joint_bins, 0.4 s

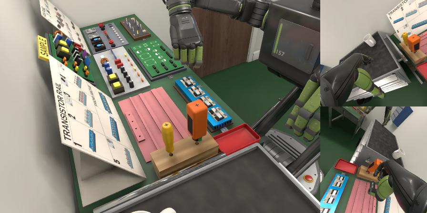R joints 109 29 -77 81 113 -78 -13, 490 -41 1060, 0 0 -100, 32 95 0, 7, tips 18 31 106, 18 63 108, 7 43 74, -10 40 66, -21 39 59. L joints 102 50 -46 98 76 -115 38, 458 289 1124, 0 0 -100, -100 0 0, 96, tips 15 12 123, 21 -106 124, 4 -106 125, -13 -107 122, -28 -104 102. Torso joints 275. Base. Camera 814 425 1431, -30 -67 -68, -87 49 -10

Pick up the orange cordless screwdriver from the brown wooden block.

128 70 129 47 142 111 65 19 128 128 128 128 128 128 128 128 128 128 128 128 128 128 128 128 128 128 128 128 128 128 255 128 128 128 128 128 128 128 128 128 128 128 128 128 128 128 128 128 128 128
